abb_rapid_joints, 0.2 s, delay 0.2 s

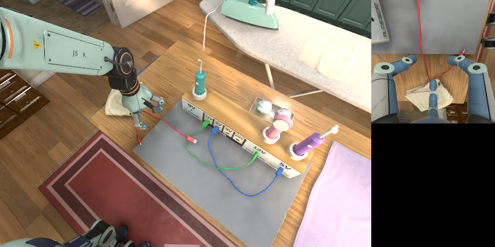R joints -6 46 90 -11 39 -128, 564 28 90, 4 -11 -99, -78 61 -10, 68, tips 0 -46 147, 35 20 146, -35 20 146. Torso joints 322. Base. Camera 364 -270 661, 37 25 -89, 51 -86 -3
MoveAbsJ [-5.7,46.4,89.7,-11.0,39.1,-127.6], vmax, fine, tool0;
g_MoveTo 68.2;
Set_thumb [0.0,-45.6,146.5];
Set_index [34.8,20.2,146.2];
Set_middle [-35.0,20.4,146.1];
Set_torso [321.9];
Set_base [0.0,0.0,0.0];

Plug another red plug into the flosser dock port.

MoveAbsJ [0.1,45.7,90.6,-0.6,39.1,-139.5], vmax, fine, tool0;
g_MoveTo 59.9;
Set_thumb [0.0,-37.4,146.5];
Set_index [32.8,19.2,146.2];
Set_middle [-33.0,18.4,146.1];
Set_base [0.0,0.1,0.0];
